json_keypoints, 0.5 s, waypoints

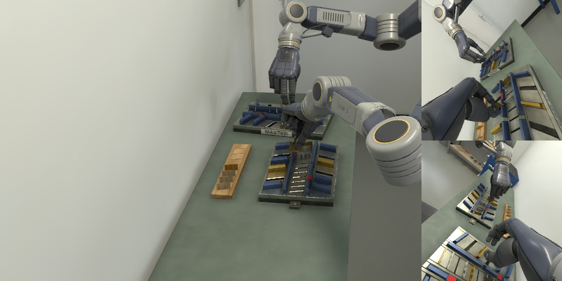R 516 -168 103, 0 0 -100, 9 100 0, 16, tips 15 31 125, 24 62 125, 6 62 125, -10 40 66, -22 39 60. L 472 49 80, 31 -1 -95, -34 93 -12, 0, tips 15 -41 124, 17 -53 126, 7 -45 63, -11 -42 56, -22 -41 51. Base. Camera 305 1344 759, 26 -85 -45, -97 -25 -8
{"right": {"points": [516.6, -168.1, 222.7, 514.9, -185.9, 102.8, 517.9, -150.5, 102.7], "thumb": [14.6, 31.1, 124.6], "index": [23.9, 61.7, 125.1], "middle": [6.0, 61.6, 125.4], "ring": [-10.1, 40.5, 66.0], "little": [-21.5, 38.7, 60.0]}, "left": {"points": [434.7, 50.8, 193.7, 469.0, 58.6, 78.5, 475.8, 40.0, 81.0], "thumb": [15.0, -41.3, 124.0], "index": [16.6, -53.4, 125.6], "middle": [6.6, -44.8, 63.1], "ring": [-10.6, -42.5, 55.6], "little": [-22.0, -41.4, 50.9]}, "base": [0.0, 0.0, 0.000]}

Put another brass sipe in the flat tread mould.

{"right": {"points": [517.0, -168.4, 222.6, 515.2, -186.4, 102.6, 518.3, -150.7, 102.6], "thumb": [14.8, 31.2, 124.7], "index": [24.0, 61.5, 125.3], "middle": [6.0, 61.4, 125.7], "little": [-21.3, 38.6, 60.0]}, "left": {"points": [412.5, 50.8, 169.1, 449.8, 60.3, 55.0, 457.0, 41.2, 57.6], "thumb": [16.1, -52.1, 120.1], "index": [18.4, -42.0, 121.2], "middle": [6.6, -44.8, 62.9], "ring": [-10.8, -42.8, 55.3], "little": [-21.5, -41.1, 51.4]}}
